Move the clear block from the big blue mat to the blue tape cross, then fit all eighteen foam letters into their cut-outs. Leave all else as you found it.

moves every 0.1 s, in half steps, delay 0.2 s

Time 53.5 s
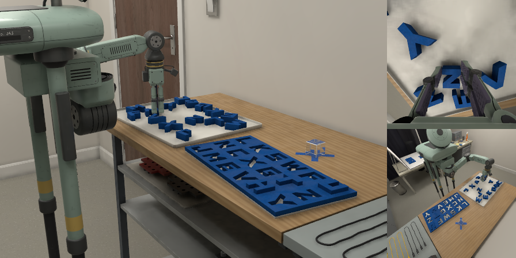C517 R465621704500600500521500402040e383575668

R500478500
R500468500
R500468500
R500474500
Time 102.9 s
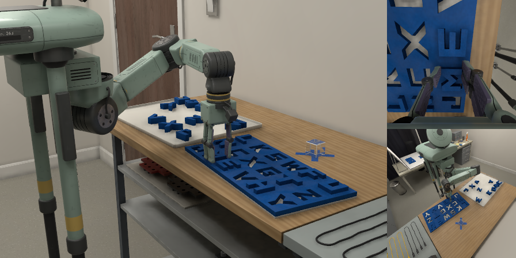C517 R516621575500600500410500457048e481564658

hold
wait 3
R500486500
R500474502
R496468507500508500500
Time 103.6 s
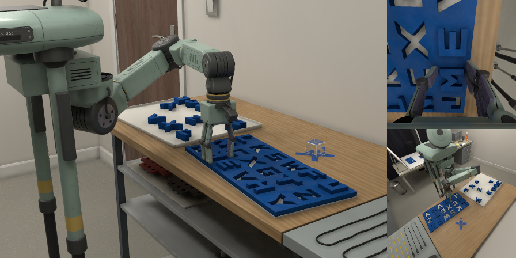C517 R516621575500600500410500457059e481564658

R492470519500520500504
R483472541500534500500
R473474568500548500500
R461482592500560500500e427540560
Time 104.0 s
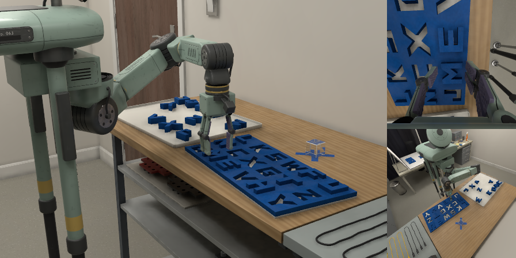C517 R515615577500600500407500464060e479563659

R454492606502570500500e398528563
R450498614502574500500e369504557
R450500614502574502500e359500546
R452502616502574502500e351498532
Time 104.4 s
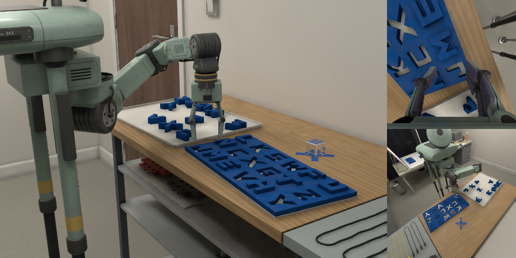C517 R509611592501600500400501499063e463570672

R452504614502574502500e351492516
R458504595502562500500e380500506
R467508575502548500500e414508501
R479512549502534502500e443504500
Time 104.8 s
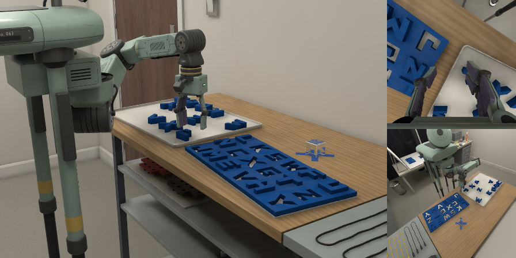C517 R497611620501600500418501557063e431570679

R488512528502522502500e466496497
R495508513e484494497
hold
R500500500500500500500
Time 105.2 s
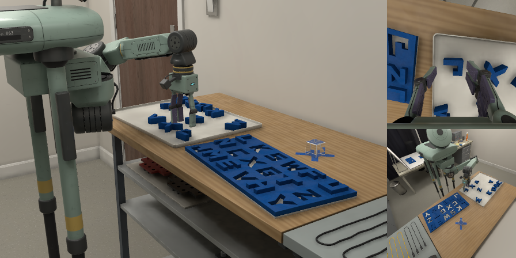C517 R492613631500600500437500577063e418571679

hold
R500502500
R500520500
R500538500500498500500
R500538500
